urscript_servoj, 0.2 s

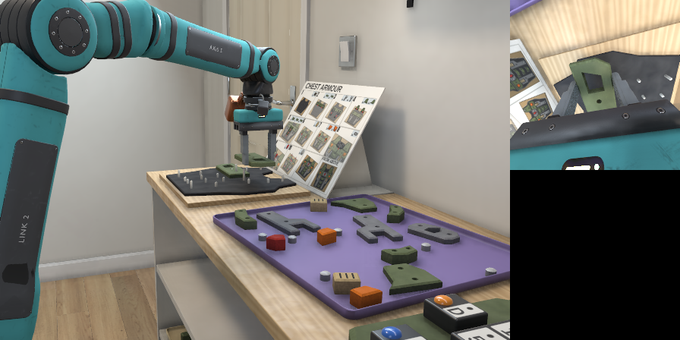R joints -46 11 89 0 80 -56, 558 509 94, 0 -1 -100, -98 -21 0, 56. Base. Camera 372 -739 333, 14 97 -21, 99 -14 0
servoj([-0.7996, 0.1977, 1.5520, -0.0074, 1.3915, -0.9856])
rq_move(125)
set_base([0.000, 0.000, 0.0000])

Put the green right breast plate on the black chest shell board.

servoj([-0.8209, 0.2109, 1.5626, -0.0009, 1.3691, -0.9699])
rq_move(148)
set_base([0.000, 0.000, 0.0002])
